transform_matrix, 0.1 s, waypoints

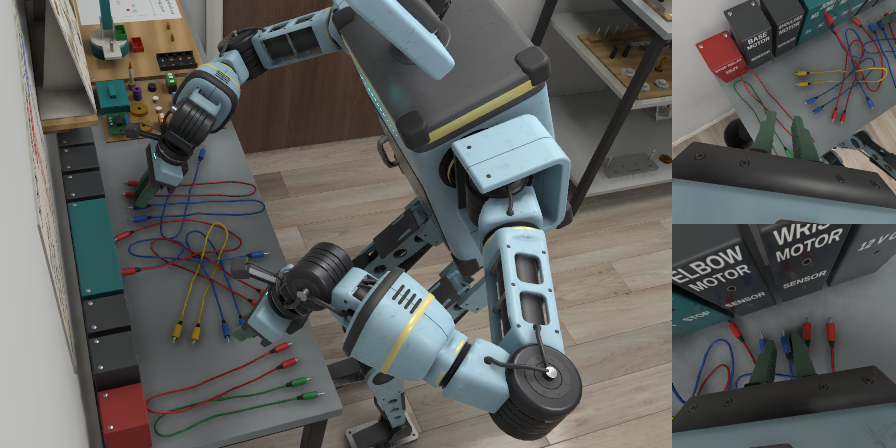R 563 -178 37, 50 -4 -86, -8 -100 0, 23. L 470 277 181, 36 -33 -87, -67 -74 0, 23. Base. Camera 668 898 1110, -32 -62 -72, -94 33 13
right matrix: 0.862 -0.080 0.501 0.563 -0.072 -0.997 -0.037 -0.178 0.502 -0.004 -0.865 0.037; gripper: 0.023
left matrix: 0.642 -0.675 0.364 0.470 -0.589 -0.738 -0.329 0.277 0.491 -0.004 -0.871 0.181; gripper: 0.023
base: 0.000 0.000 0.000

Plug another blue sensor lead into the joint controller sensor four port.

right matrix: 0.861 -0.083 0.502 0.562 -0.074 -0.997 -0.038 -0.177 0.504 -0.005 -0.864 0.017
left matrix: 0.637 -0.678 0.368 0.470 -0.592 -0.735 -0.330 0.277 0.494 -0.008 -0.869 0.182
